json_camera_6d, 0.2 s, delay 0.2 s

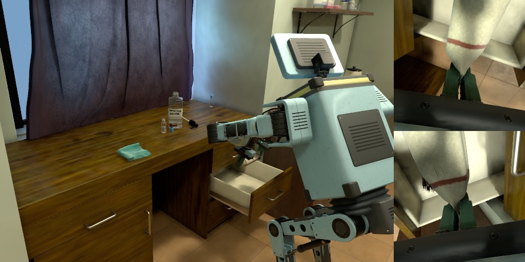R 393 142 1921, -12 79 60, -69 -50 52, 5. L 238 195 1764, -32 86 41, 69 50 -52, 5. Base. Camera 1399, 4 -93 -36
{"right": {"position": [0.393, 0.142, 1.921], "rotation": [-0.712, 0.351, -0.607, -0.691, -0.502, 0.520], "gripper": 0.005}, "left": {"position": [0.238, 0.195, 1.764], "rotation": [0.648, -0.118, 0.753, 0.693, 0.502, -0.518], "gripper": 0.005}, "base": [0.000, 0.000, 0.000]}

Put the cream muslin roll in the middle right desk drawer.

{"right": {"position": [0.392, 0.142, 1.921], "rotation": [-0.712, 0.351, -0.608, -0.691, -0.503, 0.520], "gripper": 0.005}, "left": {"position": [0.239, 0.195, 1.764], "rotation": [0.648, -0.118, 0.753, 0.693, 0.503, -0.517], "gripper": 0.005}, "base": [0.003, -0.009, 0.000]}
